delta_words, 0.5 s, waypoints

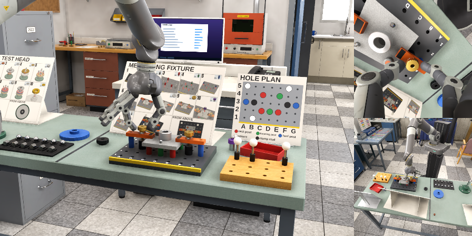R -111 355 1227, -8 100 -3, -95 -9 -29, 33, tips 0 -30 176, 30 124 157, 0 27 178, -30 124 157. Base. Camera 440, 0 26 97, 100 -1 0

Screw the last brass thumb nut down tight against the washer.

R right 0 tipaway 0 close 24t500523493i500493506m500469488r500493506 B500500500
